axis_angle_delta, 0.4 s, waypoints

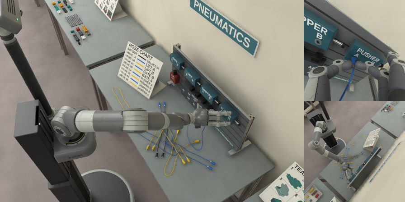R 864 -4 278, 96 13 -24, 24 -83 50, 6, tips 0 -17 158, 30 94 177, 0 12 161, -30 94 176. Base. Camera 299 -835 1515, 14 63 -76, 97 -24 -2

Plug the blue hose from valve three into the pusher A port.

position: -1.9 0.1 1.1; rotation: -0.01 -0.92 0.40 0.3; gripper: 1.4; thumb: 0.0 -0.5 0.0; index: 0.0 0.1 0.0; middle: 0.0 0.5 0.0; ring: 0.0 0.1 -0.1
base: 0.0 0.0 0.0
